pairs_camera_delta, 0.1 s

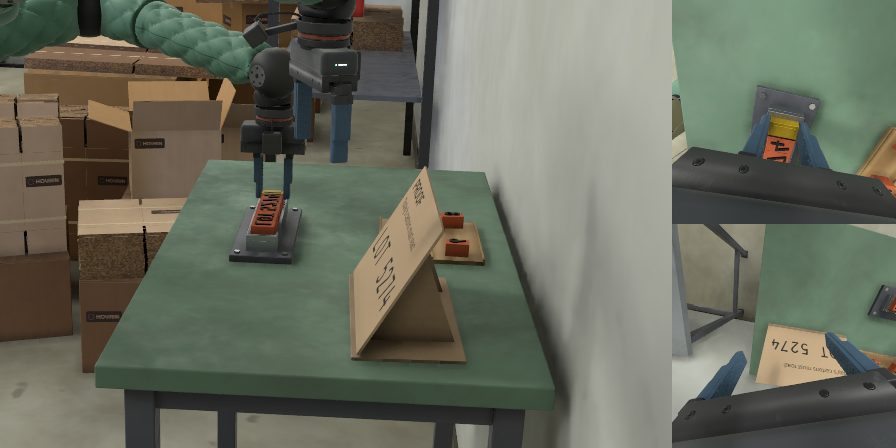R -20 -105 1406, -4 95 32, -39 -31 87, 110. L -111 -58 1968, -3 95 31, 100 4 -3, 37. Camera 625, 4 -95 -32

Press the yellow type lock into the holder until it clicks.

R: position x=+0 y=+0 z=+0 rotation rx=+0.0 ry=+0.0 rz=-0.1 | L: position x=-1 y=+7 z=+3 rotation rx=+0.3 ry=+0.0 rz=+0.1 grip=-11
